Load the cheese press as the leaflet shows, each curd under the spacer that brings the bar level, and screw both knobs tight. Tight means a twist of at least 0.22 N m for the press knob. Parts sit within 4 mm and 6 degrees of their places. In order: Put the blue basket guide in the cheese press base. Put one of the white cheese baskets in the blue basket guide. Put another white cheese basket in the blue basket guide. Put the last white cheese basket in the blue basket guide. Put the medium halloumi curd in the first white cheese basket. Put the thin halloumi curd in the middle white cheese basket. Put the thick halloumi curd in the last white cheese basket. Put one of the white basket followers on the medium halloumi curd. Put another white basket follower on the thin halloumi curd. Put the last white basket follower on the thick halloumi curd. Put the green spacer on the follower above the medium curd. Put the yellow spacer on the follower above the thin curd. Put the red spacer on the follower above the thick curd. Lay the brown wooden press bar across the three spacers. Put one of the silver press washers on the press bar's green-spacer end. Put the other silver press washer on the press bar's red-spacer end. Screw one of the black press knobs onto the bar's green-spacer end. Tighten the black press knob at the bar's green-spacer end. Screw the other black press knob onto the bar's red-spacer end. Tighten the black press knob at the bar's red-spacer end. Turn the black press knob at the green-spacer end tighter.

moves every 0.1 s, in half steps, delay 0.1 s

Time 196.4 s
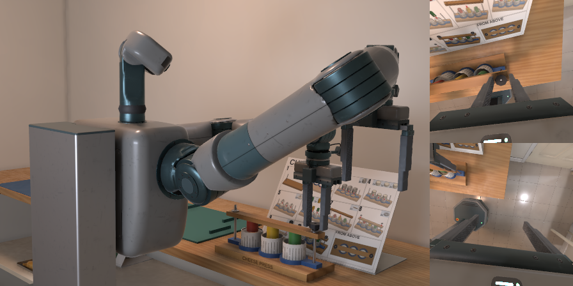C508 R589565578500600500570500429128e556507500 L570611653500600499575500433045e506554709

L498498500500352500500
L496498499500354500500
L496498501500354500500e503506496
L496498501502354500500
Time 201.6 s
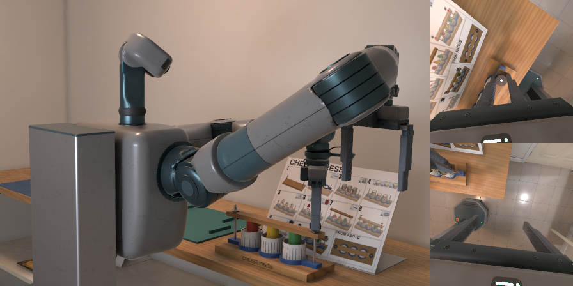C508 R589565578500600500570500429128e556508500 L570611654500600499474499403031e506555709

L496498499502556500500
hold
hold
hold
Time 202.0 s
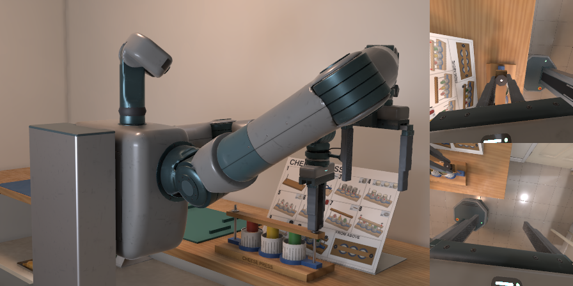C508 R589565578500600500570500429128e556508500 L570611654499600499444499417031e506555709

hold
L496498499502486500514
L496498499502468500500
L496498499502428500500
L498496502502394500500
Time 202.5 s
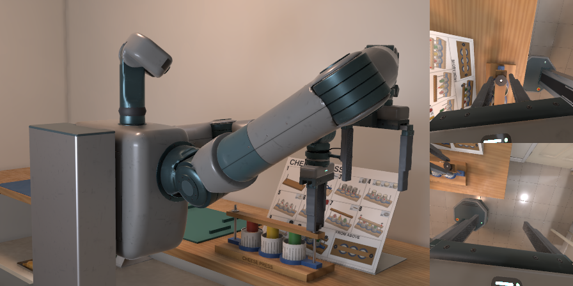C508 R589565578500600500570500429128e556508500 L570612653499600499449499414045e506555709

L498498502502368500500
L498498502500358500500e503502496
L496498501500354500500
L496498501500354500500
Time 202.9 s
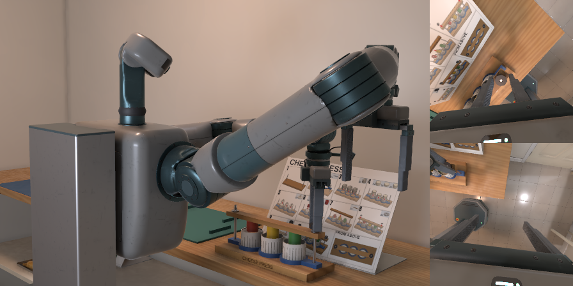C508 R589565578500600500570500429128e556508500 L570611653499600500512500401045e506554709

L496498501500354500500
L496498499500354500500e503504496
L496496499502352500500
L496496499502352500500
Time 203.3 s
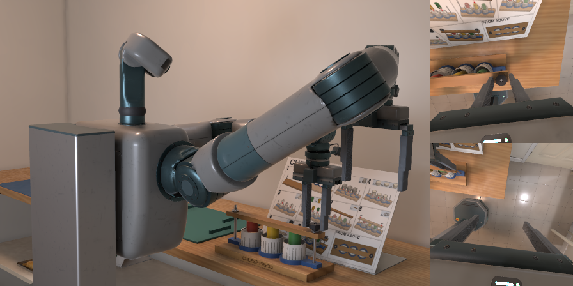C508 R589565578500600500570500429128e556508500 L570611653500600499581500441045e506554709

L498498502500352500500
L498498502500354498500
L498498502500354498500
L496498499500354500500
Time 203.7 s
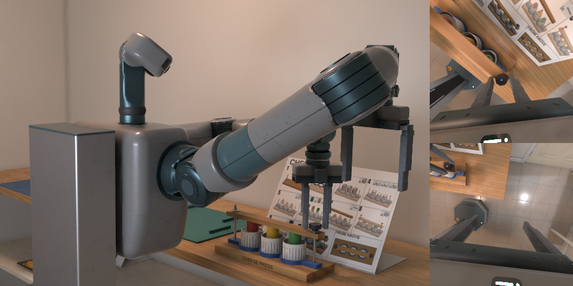C508 R589565578500600500570500429128e556508500 L570611653500600500598500521045e506554709

L496498499500352500500e506504493
L498498500500352500500
L498498500502352500500
L498498500502354500500
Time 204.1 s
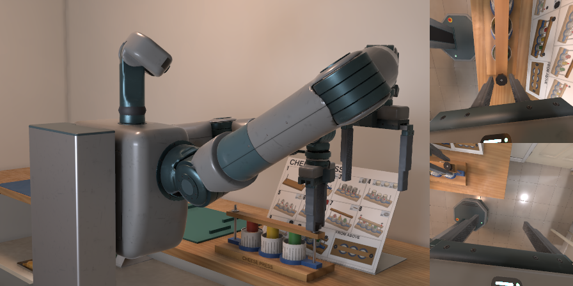C508 R589565578500600500570500429128e556508500 L570611653500600500551500586045e506554709

L496498499500354500500
L496498499500354500500
L496498501500352500500
L498498502502352500500
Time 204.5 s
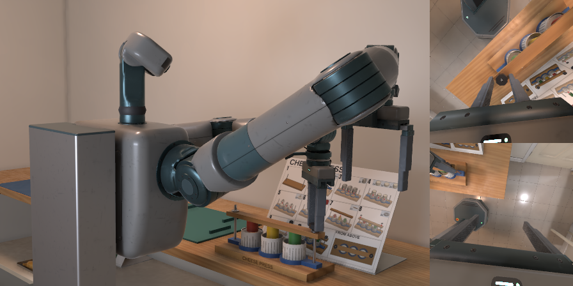C508 R589565578500600500570500429128e556508500 L571611653500600500470500596045e506553709

L498498502502352500500e503506495
L498498500502354500500
L496498499500354500500
L496498499500360500500
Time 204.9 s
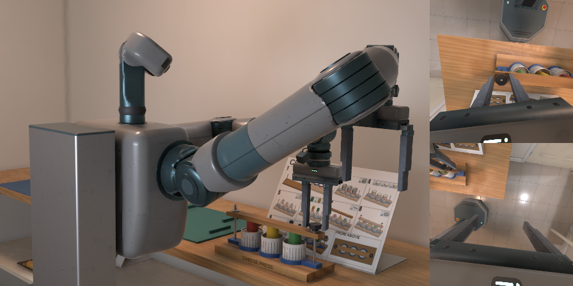C508 R589565578500600500570500429128e556508500 L571611654499600500409499542045e506554709

L496498499500398500500
hold
hold
hold
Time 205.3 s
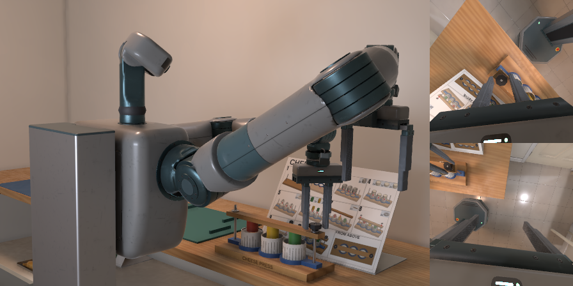C508 R589565578500600500570500429128e556508500 L570611654499600500402499481045e506553709

hold
hold
L498498502500528498475
L498498502500558498500
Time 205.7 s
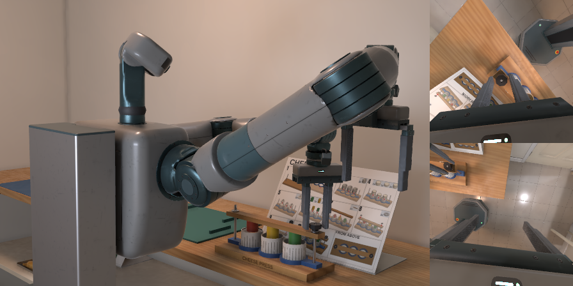C508 R589565578500600500570500429128e556508500 L570611654499600500402499479045e506553709

L496498501500596500500
L498498502500622500500
L498498502500638500500
L498498500500646500500
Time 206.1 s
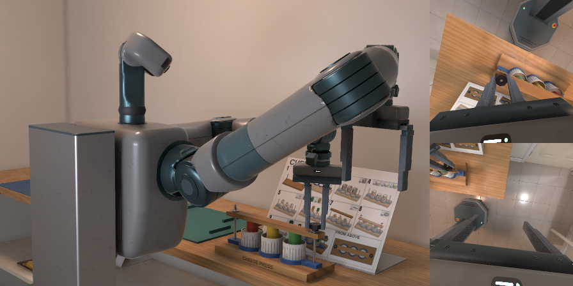C508 R589565578500600500570500429128e556508500 L570611654499600500405499532031e506553709

L498498500500648500500
L498498500498648500500
L498498500498648500500
L498498500498648500500
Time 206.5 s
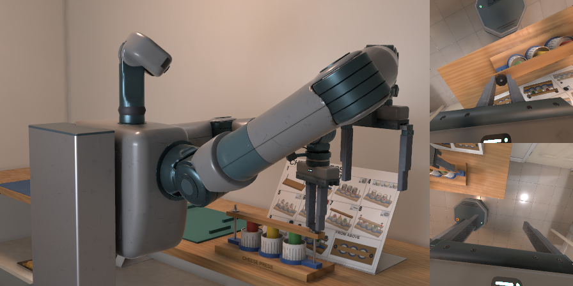C508 R589565578500600500570500429128e556508500 L570612654500600501459499591031e506553709

L498498500498648500500
L498498498498648500500
L498498498498648500500
L498498498498648500500
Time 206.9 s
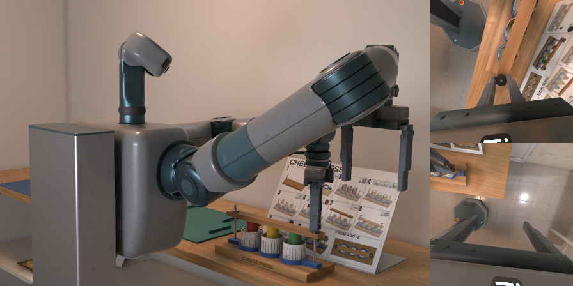C508 R589565578500600500570500429128e556508500 L570612654500600501540499591031e506553709

L498498498498648500500
L498498498498648500500
L498498498498648502500
L498500498498648502500
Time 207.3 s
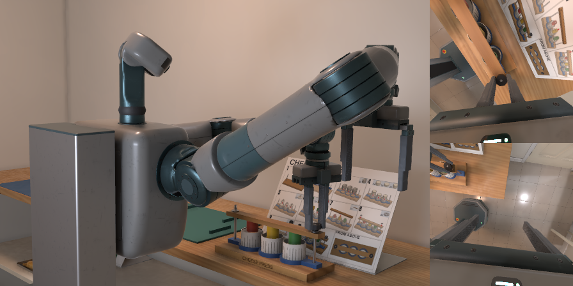C508 R589565578500600500570500429128e556508500 L570612654501600500595499531031e506554709

L496498497498648502500e506512493
L496498497500650502500
L496498497500650502500
L496498497500648502500
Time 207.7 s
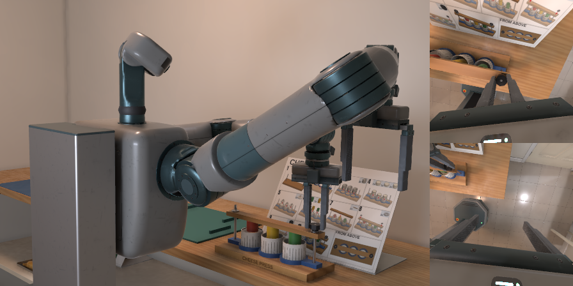C508 R589565578500600500570500429128e556508500 L570612654501600500587499450031e506555709

L495498497500648502500
L495498497500640502500
L495498497500602502500
L494496499500558502500
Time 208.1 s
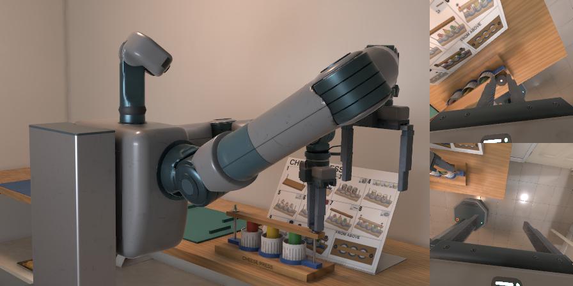C508 R589565578500600500570500429128e556508500 L570612654500600499523499403031e506555709

hold
hold
hold
hold
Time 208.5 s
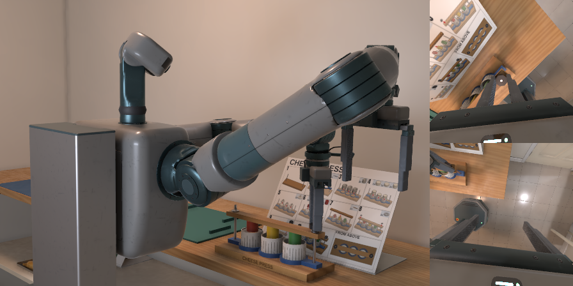C508 R589565578500600500570500429128e556508500 L570612654500600499507499400031e506555709

L494496499500500502515
L494496499500500502512
hold
hold
L495478505500496500500
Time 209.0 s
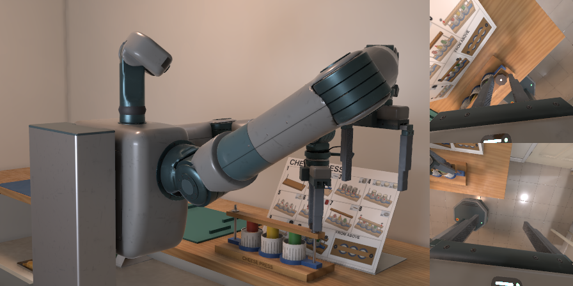C508 R589565578500600500570500429128e556508500 L570611653499600499507499400043e506555709

L489442516500492500500
L472414539500484500500
L451412570500476500504
L433428597500468500500
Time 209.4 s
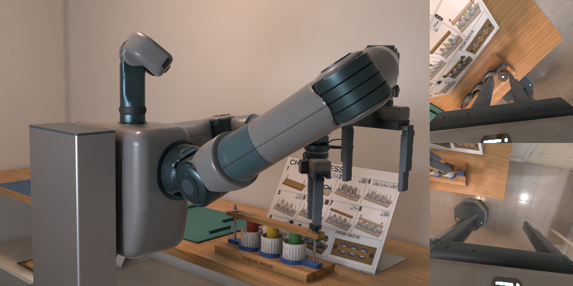C508 R589565578500600500570500429128e556508500 L569605656499600499511499401043e505551711

L424448613500464500500
L420462621500460500500
L418474620500456502500
L418480622502454502500
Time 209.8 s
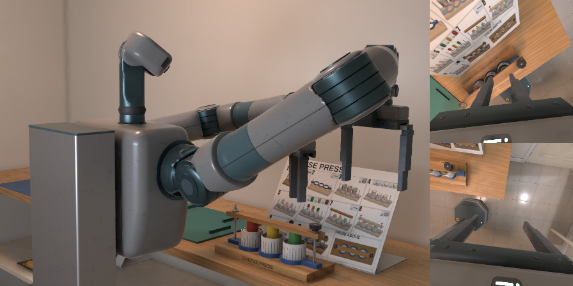C508 R589565578500600500570500429128e556508500 L558595673500600499529499404047e494546726

L418488622502452502500
L418492622502452502504
L418496620500452500500
L419498618500450500500
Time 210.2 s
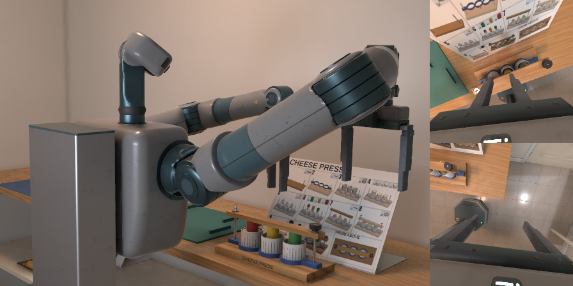C508 R589565578500600500570500429128e556508500 L546592693500600500554500416050e478545741

L422500615500450500500
L424502611500450502500
L427504610500450502500
L427506608500450502500
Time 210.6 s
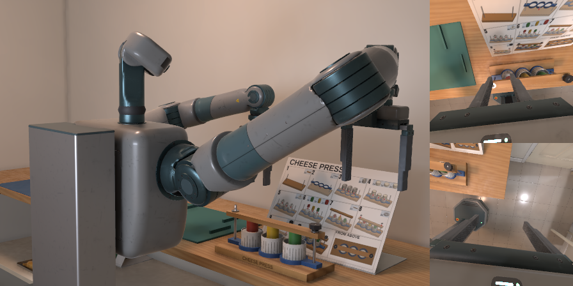C508 R589565578500600500570500429128e556508499 L533593712500600499575499434051e461547752

L427508608502450500500
L428508606502450500500
L428510604502450500500
L430510602500450500505
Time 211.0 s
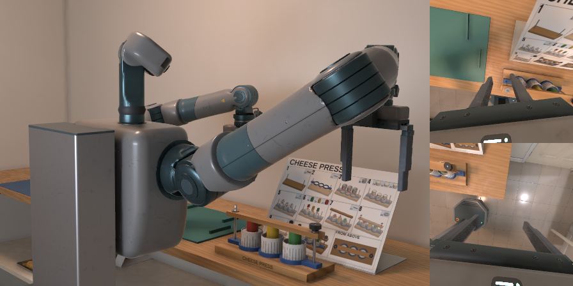C508 R589565578500600500570500429128e556508499 L522594730500600499591500458051e445549759

L430512602500450500500
L430512604500450500497
L430514604502450500500
L430514604502450502500
